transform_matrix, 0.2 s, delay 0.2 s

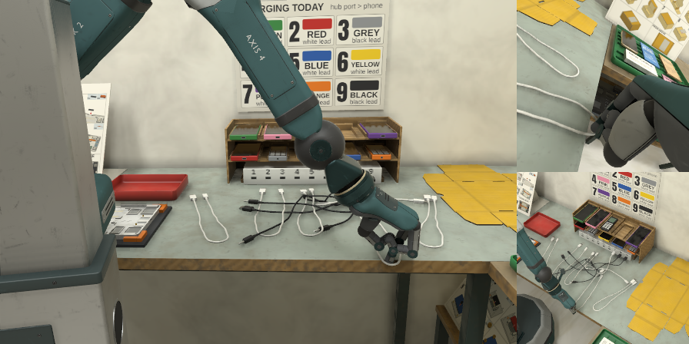R -50 -569 829, 16 -8 -98, -44 -90 0, 0, tips 21 44 80, 18 45 124, 6 44 75. Base. Camera -654 -263 1178, 95 -14 -29, -15 -99 -3
matrix: 0.882 -0.445 0.157 -0.050 -0.438 -0.896 -0.076 -0.569 0.175 -0.002 -0.985 0.829; gripper: 0.000; thumb: 0.021 0.044 0.080; index: 0.018 0.045 0.124; middle: 0.006 0.044 0.075
base: 0.000 0.000 0.000

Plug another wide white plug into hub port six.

matrix: 0.912 -0.393 0.119 -0.058 -0.390 -0.919 -0.049 -0.568 0.129 -0.001 -0.992 0.822; index: 0.017 0.049 0.125
